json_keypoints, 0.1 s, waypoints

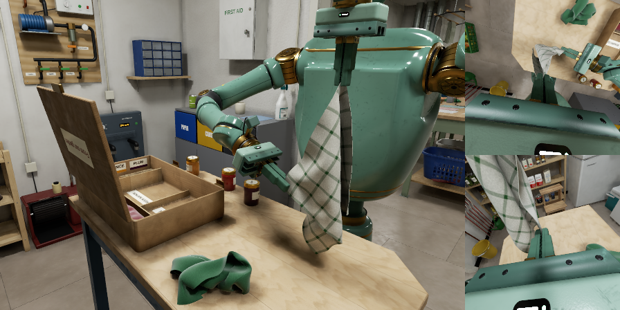R 433 46 185, 5 92 -39, 100 -5 0, 2. L 394 129 411, 0 0 -100, 4 -100 0, 2. Base. Camera 928 405 438, -65 -70 -30, -73 68 1
{"right": {"points": [427.5, -63.9, 232.4, 422.2, 46.9, 185.3, 444.0, 45.8, 185.3]}, "left": {"points": [393.9, 129.2, 531.1, 394.0, 118.1, 411.2, 393.0, 139.8, 411.1]}, "base": [0.0, 0.0, 0.000]}

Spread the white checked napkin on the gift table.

{"right": {"points": [425.9, -77.4, 249.7, 420.0, 30.6, 196.5, 440.7, 29.7, 196.5]}, "left": {"points": [394.0, 137.4, 528.4, 392.4, 127.9, 408.4, 396.4, 147.5, 408.5]}, "base": [-0.2, 0.0, 0.000]}
